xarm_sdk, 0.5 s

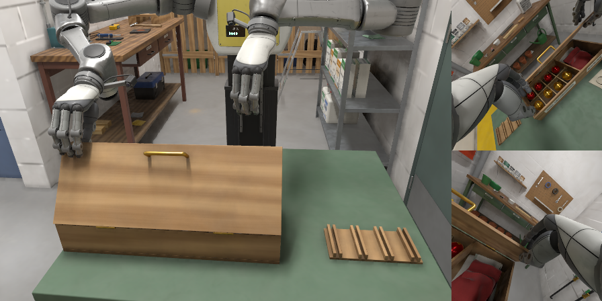R 802 -318 204, 45 0 -89, 89 0 45, 16, tips 16 34 135, 25 67 136, 7 67 135, -12 67 131. L 687 27 266, -2 0 -100, -97 24 2, 32, tips 15 -27 134, 25 -74 135, 6 -75 135, -11 -75 131. Base. Camera 1416 72 539, -88 -12 -47, -11 99 -3
right.set_servo_cartesian([802.2, -317.6, 203.9, 153.4, 0.2, 89.9])
right.set_gripper_position(133)
right.move_thumb(15.8, 34.3, 134.5)
right.move_index(24.7, 66.7, 135.7)
right.move_middle(6.8, 66.7, 135.4)
right.move_ring(-11.7, 66.8, 131.3)
left.set_servo_cartesian([686.7, 27.1, 265.7, 178.6, -0.1, -103.9])
left.set_gripper_position(260)
left.move_thumb(14.6, -26.7, 134.0)
left.move_index(24.9, -74.3, 134.8)
left.move_middle(6.2, -74.9, 135.0)
left.move_ring(-11.2, -75.3, 131.2)
base.move(0.0, 0.0, 0.0)

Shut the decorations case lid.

right.set_servo_cartesian([775.3, -317.3, 178.5, 146.5, -0.2, 89.8])
right.move_thumb(16.1, 34.2, 134.8)
right.move_index(24.7, 66.9, 135.7)
right.move_middle(6.8, 66.9, 135.4)
right.move_ring(-11.7, 66.1, 131.4)
left.set_servo_cartesian([721.4, -41.4, 268.9, 178.4, -0.3, -97.2])
left.set_gripper_position(219)
left.move_thumb(14.8, -28.4, 134.0)
left.move_index(24.8, -75.6, 135.1)
left.move_middle(7.2, -74.2, 135.0)
left.move_ring(-11.2, -73.7, 131.2)
